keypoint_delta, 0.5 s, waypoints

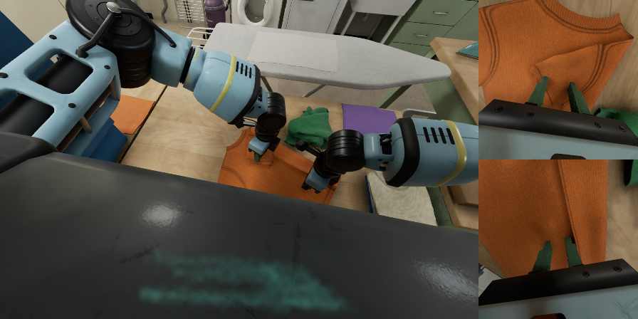R 228 506 173, 0 100 0, 58 0 81, 26. L 79 505 282, 0 100 0, 58 0 81, 40. Base. Head 11 63. Camera 1322, 0 89 46, 100 0 0

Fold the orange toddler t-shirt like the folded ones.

R540500489505500497494500504 L528500466493499505508499496 B500500500 E501500
